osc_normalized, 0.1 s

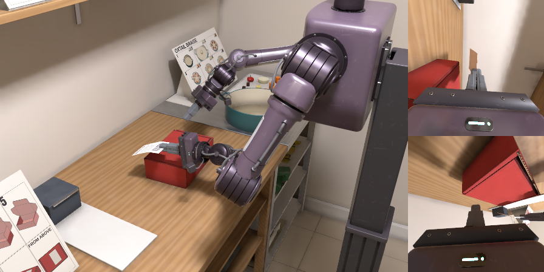R 593 -149 145, 46 54 -71, -76 65 0, 0. L 545 88 151, 99 4 -14, 14 0 99, 0. Base. Camera -135 1123 885, 40 -78 -49, -88 -47 2

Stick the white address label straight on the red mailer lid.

[0.000, 0.000, 0.000, 0.000, 0.000, 0.000, 1.00, -0.027, -0.144, 0.004, 0.000, 0.000, 0.000, 1.00, 0.000, 0.000, 0.000]
